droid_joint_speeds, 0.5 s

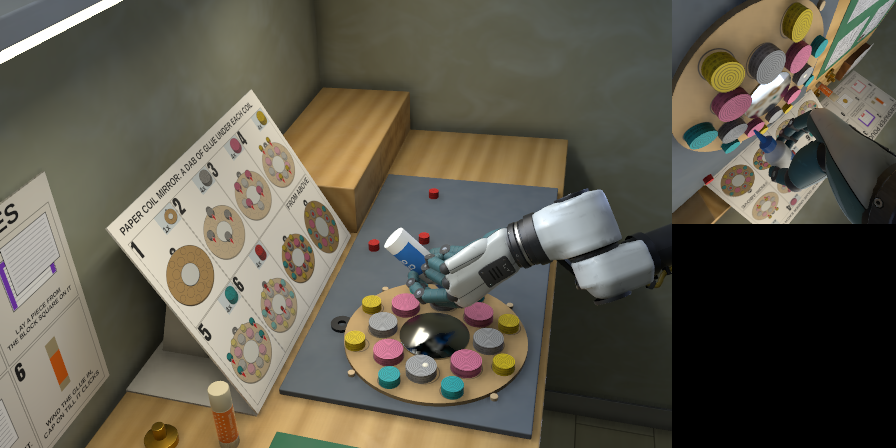R joints -28 22 108 -31 -29 -43, 367 -414 95, 55 -80 -26, 67 60 -43, 29, tips 15 21 125, 23 65 125, 6 66 125, -10 43 56, -22 42 51. Torso joints 435. Base. Camera 553 383 684, -7 -85 -53, -99 12 -7

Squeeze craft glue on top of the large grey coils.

[0.12, 0.03, -0.24, -0.17, 0.00, 0.27, 0.85, 0.000, 0.000, 0.000, 0.000, 0.000, 0.000, -0.001, -0.003, -0.002, 0.000, 0.000, 0.000, 0.000, 0.000, 0.000, 0.000, 0.000, 0.000, 0.000]
